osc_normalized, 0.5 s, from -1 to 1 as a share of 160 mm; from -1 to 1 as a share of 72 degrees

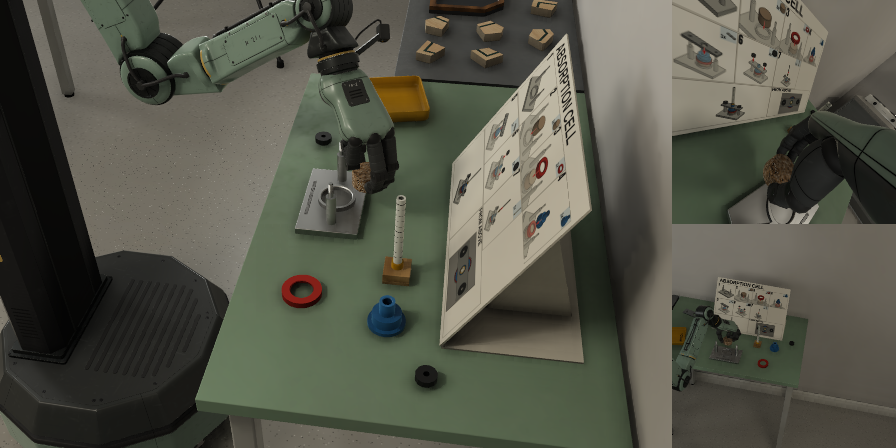R 624 -147 73, 0 0 -100, 56 -83 0, 42, tips 20 25 148, 30 86 150, 8 86 150, -14 52 67. Camera 762 -1165 851, -14 74 -66, 98 18 -1

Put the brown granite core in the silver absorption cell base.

[-0.171, -0.026, -0.017, 0.000, -0.004, 0.257, 0.52, 0.000, 0.000, 0.000, 0.000, 0.000, 0.000, 0.000, 0.000, 0.000, 0.000, 0.000, 0.000]
